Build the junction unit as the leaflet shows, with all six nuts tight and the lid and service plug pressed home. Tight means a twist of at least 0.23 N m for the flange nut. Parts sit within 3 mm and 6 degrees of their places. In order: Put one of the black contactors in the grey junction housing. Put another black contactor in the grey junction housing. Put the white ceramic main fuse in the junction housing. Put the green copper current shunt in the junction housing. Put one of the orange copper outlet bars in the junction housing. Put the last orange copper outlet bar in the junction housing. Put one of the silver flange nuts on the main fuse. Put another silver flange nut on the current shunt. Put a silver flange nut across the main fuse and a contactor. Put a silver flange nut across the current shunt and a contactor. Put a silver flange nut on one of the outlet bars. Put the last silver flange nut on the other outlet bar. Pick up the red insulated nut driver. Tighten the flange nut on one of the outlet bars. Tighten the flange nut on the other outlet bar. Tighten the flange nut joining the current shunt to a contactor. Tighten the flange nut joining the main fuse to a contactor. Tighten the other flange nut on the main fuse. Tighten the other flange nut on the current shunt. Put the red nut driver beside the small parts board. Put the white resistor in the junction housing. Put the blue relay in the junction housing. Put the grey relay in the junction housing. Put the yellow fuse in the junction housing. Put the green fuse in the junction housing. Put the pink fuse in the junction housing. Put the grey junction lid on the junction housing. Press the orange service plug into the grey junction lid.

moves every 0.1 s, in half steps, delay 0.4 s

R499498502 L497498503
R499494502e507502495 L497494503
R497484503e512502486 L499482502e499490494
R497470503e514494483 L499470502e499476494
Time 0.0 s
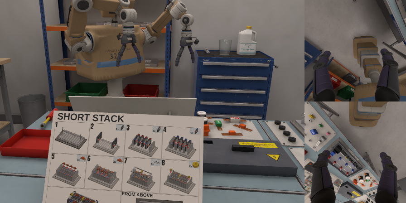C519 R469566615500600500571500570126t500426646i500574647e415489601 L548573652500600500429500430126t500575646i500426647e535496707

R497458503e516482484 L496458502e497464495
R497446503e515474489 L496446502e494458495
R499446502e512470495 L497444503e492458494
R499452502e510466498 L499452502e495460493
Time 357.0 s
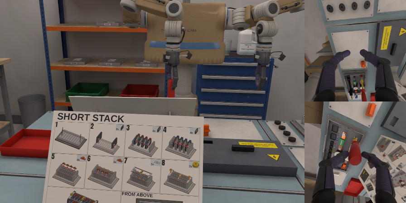C519 R520577541500600500525500403035t500474646i500525647e477490570 L614576538500600500486500401024t500520646i500480646e655489567

R497498503500464500500
R497498503500432500500
R496498505500406500500e509480508
R497498503498392499500
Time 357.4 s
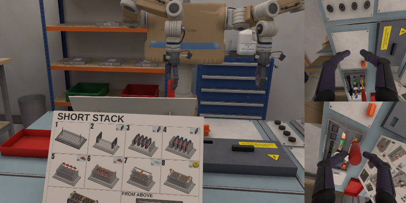C519 R520577541500600500529500404039t500472646i500527647e478489570 L614576538500600500486500401024t500520646i500480646e655489567

R497498503500386500500
R497496503500388500500
R497496503500388500500e517476511
R496498505500388500500
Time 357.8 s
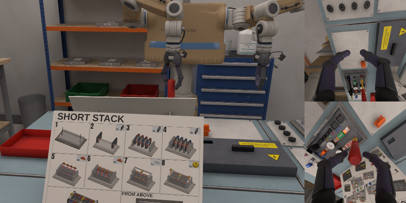C519 R520577541500600500581500441039t500472646i500527647e479486572 L614576538500600500486500401024t500520646i500480646e655489567

R497498503500390500500
R499498504500386500500e507500501
R497496503500390500500e501506498
R496496502500388500500e501504498
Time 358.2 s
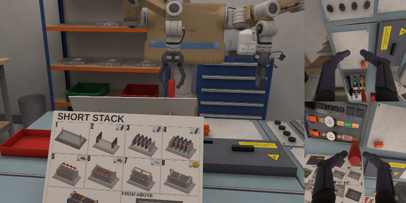C519 R520577541500600500598500519039t500472646i500527647e481481574 L614576538500600500486500401024t500520646i500480646e655488567

R497498503500388500500e504504498
R499498504500390500500e504504498
R499498504500388500500e506504499
R497498503500390500500e503502500
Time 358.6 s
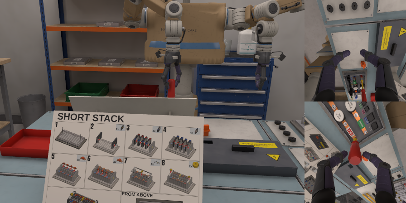C519 R520577541500600500550500587039t500472646i500527647e482480574 L614576538500600500486500401024t500520646i500480646e655489567

R497498503500390500500e501504498
R497498503500388500500e501504498
R497498503500388500500e503502500
R497496503500390500500e503502500
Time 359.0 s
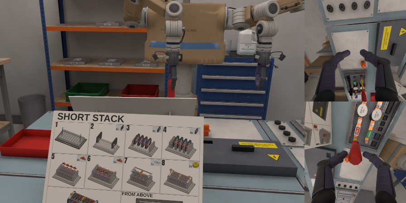C519 R520577541500600500470500595039t500472646i500527647e482480574 L614576538500600500486500401024t500520646i500480646e655489567

R499496504500388500500e501504498
R497498503500390500500e501504498
R497498503500386500500e503502500
R497498503500388500500e503502500
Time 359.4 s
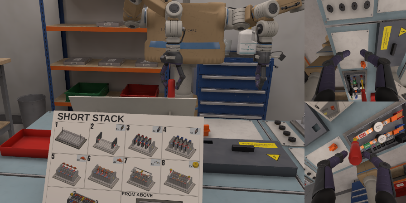C519 R520577541499600500409499541039t500472646i500527647e482480574 L614576538500600500486500401024t500520646i500480646e655489567

R497498503500388500500e503502500
R499498502500388500500
R499496502501396498500
R497496503501434498500
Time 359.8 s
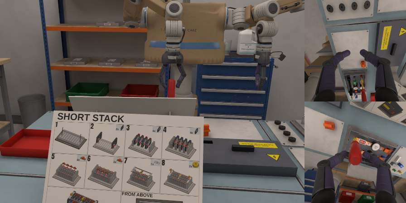C519 R520577541499600500408499460039t500472646i500527647e482480574 L614576538500600500486500401024t500520646i500480646e655489567

R496498505498476499500
R497498503
R497498503500500500500
hold
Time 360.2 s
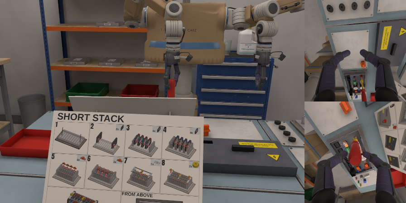C519 R520577541500600500455500411039t500472646i500527647e483478575 L614576538500600500486500401024t500520646i500480646e655489567

hold
Rt500505500i500495500
R500496503
Rt500505500i500495500
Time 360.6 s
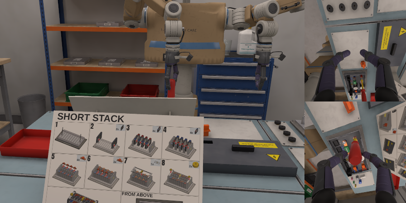C519 R520577541500600500457500410039t500472646i500527647e483478576 L614576538500600500486500401024t500520646i500480646e655489567

Rt500501500i500498500
R497498503t500509497i500487496
Rt500518494i500475490
R497498503500502500500t500523490i500468484
R497498503500512500500t500520492i500471487
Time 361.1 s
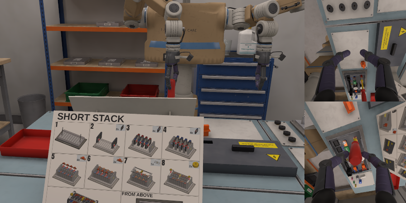C519 R520577541500600500457500410029t500477646i500523647e483478576 L614576538500600500486500401024t500520646i500480646e655489567

R497498503500528500500t500518493i500474489
R497496503498562499500t500516494i500476490
R499498504498594499500t500514495i500478492
R497498503500608500500i500479492
R497498503500612500500t500513496i500480493
